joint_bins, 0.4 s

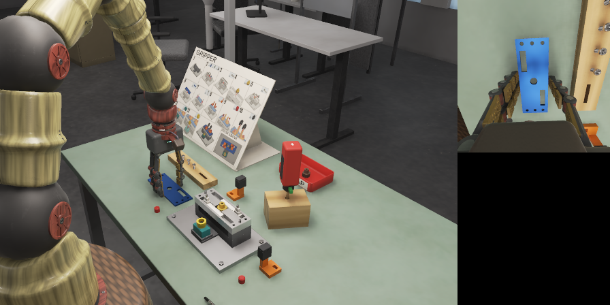R joints -32 21 37 89 0 33 -50, 498 295 20, -1 -1 -100, 99 -13 0, 57. Torso joints 255. Camera -100 -562 735, 60 61 -51, 71 -70 0

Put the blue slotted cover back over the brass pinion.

129 112 121 135 128 144 127 92 128
